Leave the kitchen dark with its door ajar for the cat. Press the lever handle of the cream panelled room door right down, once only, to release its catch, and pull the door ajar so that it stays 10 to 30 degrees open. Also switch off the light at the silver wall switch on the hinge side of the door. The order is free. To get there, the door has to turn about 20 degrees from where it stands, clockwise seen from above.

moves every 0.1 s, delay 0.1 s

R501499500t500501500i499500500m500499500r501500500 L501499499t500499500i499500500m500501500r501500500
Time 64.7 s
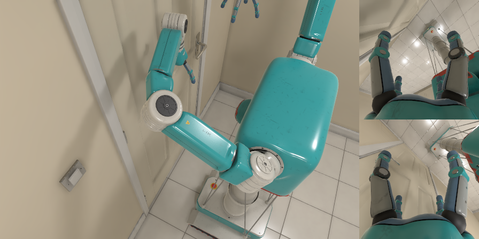C556 R564657490500600500454500411126t500427623i572500623m500572623r428500623e635617486 L499679423501600500546500589126t500573623i573500623m500427623r427500623e491642353

R502498502497499501500t500509500i491500500m500491500r509500500 L499499496501500501500t500491500i491500500m500509500r509500500
R504498506493497502500t500512500i488500500m500488500r512500500e503512518 L496499490501500502500t500488500i488500500m500512500r512500500
R506500510489496503500t500511500i489500500m500489500r511500500e505518526 L494500484502500504500t500489500i489500500m500511500r511500500
R507502513486495504500t500508499i490500499m500490499r510500499e508520524 L492501480503500505500t500491500i489500500m500511500r511500500
R507503511485494506500t500506500i496500500m500496500r504500500 L490501477503500505500t500494500i489500500m500511500r511500500
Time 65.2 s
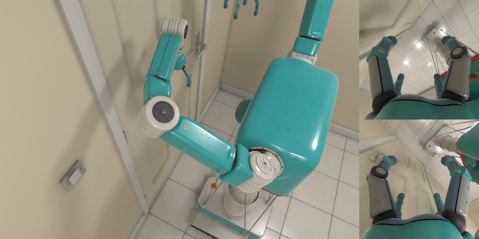C556 R565658494497599487458487410108t500439623i560500624m500560624r440500624e636621493 L496680418496600502546500589108t500561623i561500623m500439623r439500623e489641348

R507504508484495507500t500505500i496500500m500496500r504500500 L489501476503500506500t500495500i489500500m500511500r511500500
R507505507484496508500t500501500 L490501476503500506500t500495500i489500500m500511500r511500500
R506507506485496509500t500503501i485500500m500485500r515500500 L491501477503500505500t500494500i489500500m500511500r511500500
R504508505485496510500t500499500i497500500m500497500r503500500 L491501477503500505500t500493500i489500500m500511500r511500500
R502509505485497510500t500501500i498500500m500498500r502500500 L490501476503500506500t500492500i488500500m500512500r512500500
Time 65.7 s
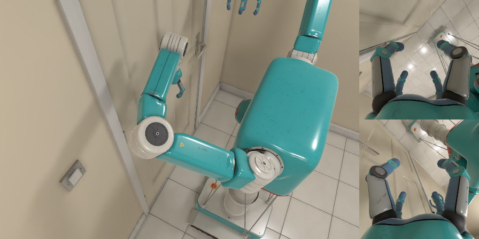C556 R568662497486589457471455416093t500445624i551500624m500551624r449500624e642634504 L490682405486599508546499589084t500552624i545500623m500455624r455500623e486642333

R501510505485498510500t500514499i485500498m500485498r515500498 L490501476502500506500t500491500i488500500m500512500r512500500
R500511506485499510500t500502499i503500499m500503499r497500499 L490501477502500505500t500491500i488500500m500512500r512500500
R498513508486500511500 L490501477503500505500t500489500i487500500m500513500r513500500
R495516509486501512500t500494500i510500500m500510500r490500500 L489501477503500506500t500488500i487500500m500513500r513500500
R493518510486501512500 L490502477503500506500t500487500i488500500m500512500r512500500
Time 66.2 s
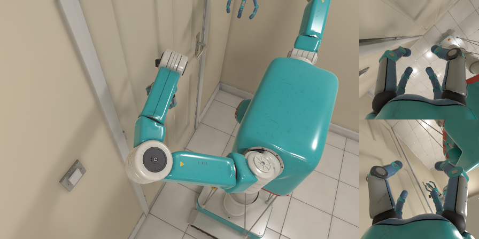C556 R566668500471569434484429432088t500448623i550500623m500550623r450500623e648648512 L484683392475596513546500589053t500538624i529500624m500471624r471500624e485644317

R492520512487502512500 L490502477503500505500t500487499i494500499m500506499r506500499
R490521512489504514500 L490501476503500505500t500487499i495500499m500505499r505500499
R489519511492504515500 L490501476503500506500t500495498i492500497m500508497r508500497
R494513511495505515500 L490501477503500506500t500489495i480500491m500520491r520500491e510502470
R501507512498508516500 L490501477503500506500t500499500i498500499m500502499r502500499
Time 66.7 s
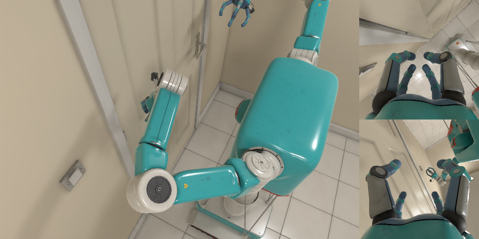C556 R561679506452544424502414449093t500447623i553500623m500553623r447500623e651657515 L478685379464591519546500589025t500522622i517500622m500483622r483500622e487647301

R508502512500510516500 L491501477503500506500t500491497i490500495m500510495r510500495
R512501513500511515500 L490501477503500505500t500503503i510500505m500490505r490500505
R512504510499512514500 L489501476503500505500t500499500i500500501m500500501r500500501
R511507507497512514500 L489502476503500506500t500494498i492500496m500508496r508500496
R510510507496511513500 L490502477503500506500t500501501i506500502m500494502r494500502
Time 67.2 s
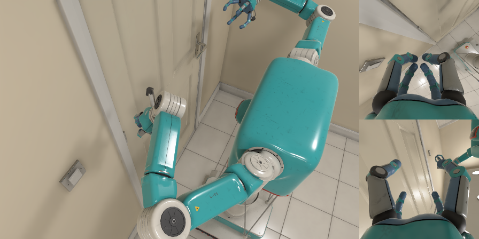C556 R564682513428525435516416449093t500447623i553500623m500553623r447500623e663683514 L472686366454586524546500589017t500518622i513500621m500487621r487500621e495649284

R509512506496511513500 L491502478503500506500t500502502
R507514506496512513500 L490502477503500505500
R506515507497513512500 L489501476503500505500
R505517508497514511500 L489501477503500506500
R504519508497515510500 L490501477503500506500
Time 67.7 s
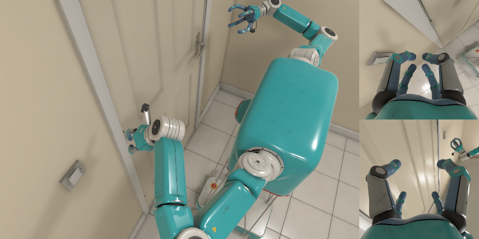C556 R568689517411501454525417450093t500447623i553500623m500553623r447500623e673704504 L466688354445579528546500589023t500518623i518500623m500482623r482500623e506652269

R501521508498515509500e509526477 L490502477503500506500
R497524508498516508500e506525478 L489502477504500506500
R494528508498517507500e501529477 L489502477504500505500
R491532507499517506500 L489502477503500505500
R488535506499518503500 L489502477503500506500
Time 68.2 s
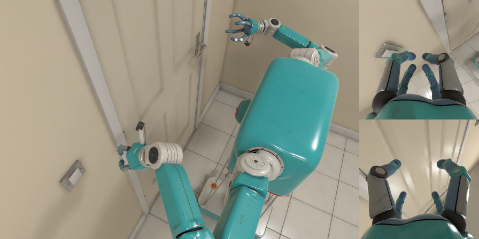C556 R566703522403485483522419446093t500447623i553500623m500553623r447500623e676721491 L460690341437571533546500589024t500518623i519500623m500481623r482500623e522653258

R486537505499518501500 L489501477503500506500
R484538504500517498500 L490501477503500506500
R483539502501517495500 L489502477503500506500
R483538501502516492500 L489502477503500506500e520503494
R484537500503515489500 L489502477504500505500
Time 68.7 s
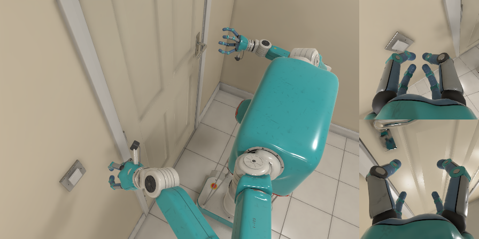C556 R557725525402487516501419441093t500447623i553500623m500553623r447500623e672735481 L454691328430561536546501589024t500518623i519500623m500481623r481500623e536653253

R486535499504514487500 L489501477504500505500
R488532498504512487500 L489502477503499506500
R491527498504509487500 L491501480502499506500
R495520498503507489500 L492501484502500504500
R498512499502505493500 L495500489502500502500
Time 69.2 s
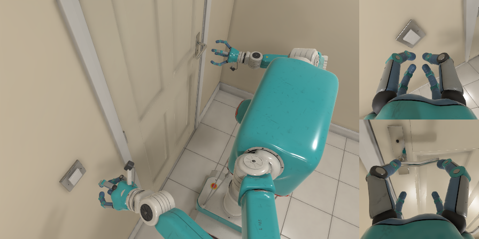C556 R551743525407507536470427438093t500447623i553500623m500553623r447500623e671730489 L448693316424551539546500589024t500518623i519500623m500481623r481500623e545653252

R500504500501502497500 L498499495501500501500
hold
hold
hold
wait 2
R500497500 L501497500
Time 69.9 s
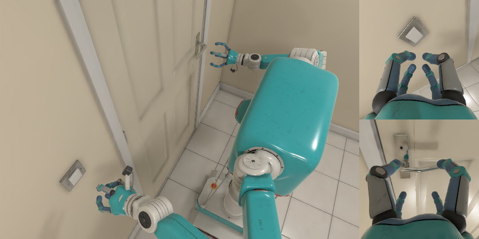C556 R551746525409510539465430438093t500447623i553500623m500553623r447500623e670727493 L447693314423550540546500589024t500518623i519500623m500481623r481500623e546653251

hold
L500498500
hold
L500498500
R496498500t500506500i495500500m500495500r505500500
R481497501t500513500i488500500m500488500r512500500
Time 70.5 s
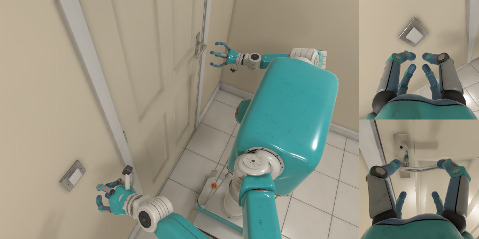C556 R550745525409510539465429438093t500447623i553500623m500553623r447500623e670727493 L448692314423550540546500589024t500518623i519500623m500481623r481500623e546653252

R465498503i488500500m500488500r512500500
R456501507i488500500m500488500r512500500
R457502510t500505500i488500500m500488500r512500500e458505522
R467501510t500511500i488500500m500488500r512500500
R478502508501500499500t500512500i488500500m500488500r512500500
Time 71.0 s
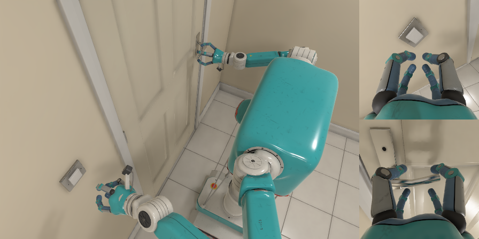C556 R531746528409510539466430438063t500460623i537500623m500537623r463500623e653730503 L447693314423550540546500589024t500518623i519500623m500481623r481500623e546653251

R488509505505500496500t500512500i488500500m500488500r512500500
R495515503510500494500t500513500i488500500m500488500r512500500
R500517504514500493500t500513500i488500500m500488500r512500500
R503518505516500491500t500513500i488500500m500488500r512500500
R505518506517500491500t500502498i496500497m500495497r504500497
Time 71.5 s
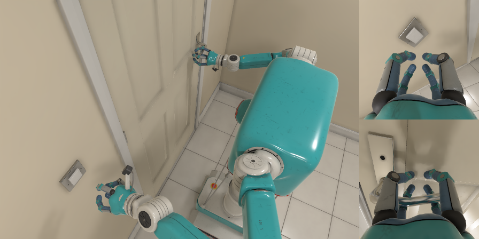C556 R526754531410511541460445427029t500480624i520500623m500522624r480500623e645732504 L447693314423550540546500589024t500518623i519500623m500481623r481500623e546653252

R506517508517500491500t500507494i486500491m500484490r514500491
R506516510517500491500t500514488i477500482m500474481r524500482
R507514511516501491500t500518487i474500480m500472479r527500480
R508513511515501491500t500513491i482500487m500480486r520500485e499497503
R508511511514500492500t500511494i482500489m500481488r520500487
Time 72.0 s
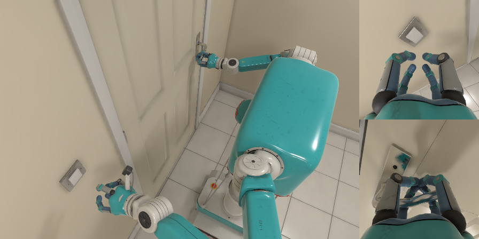C556 R528762535412512546453479414000t500493615i505500614m500506614r494500615e644734504 L447693314423550540546500589024t500518623i519500623m500481623r481500623e546653252

R508508508509500495500t500511494m500481488
R510508504503501498500i482500488
R514507499500501499500i482500487m500480486r520500486
R519506494499501500500t500511492i482500486r520500485
R526504488499502501500m500479485
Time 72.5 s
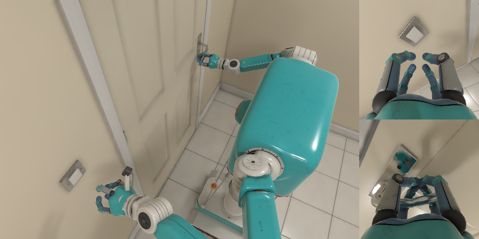C556 R531762535413512548451492413001t500493617i504500615m500507616r494500616e645731505 L447693314423550540546500589024t500518623i519500623m500481623r481500623e546653252

R531502483499502501500
R534501478498502501500t500513491i480500485m500477484r522500483
R535500474498503502500e530496485
R534498472497503503500r522500483
R531496471496502503500t500514491i480500484m500477483
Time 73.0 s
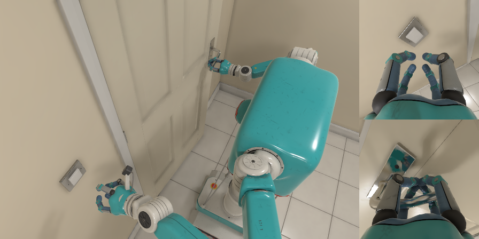C556 R547762523416513552446489416000t500493617i504500616m500506617r494500617e658730500 L447693314423550540546500589024t500518623i519500623m500481623r481500623e546653252

R527493471493502505500i479500484r523500482
R522492472490502507500
R517489475488502509500t500514490m500477483
R513487478487502510500t500514491i480500485m500478484r521500483e515499485
R509486481486502510500t500512492i482500487m500480486r520500485e512498488
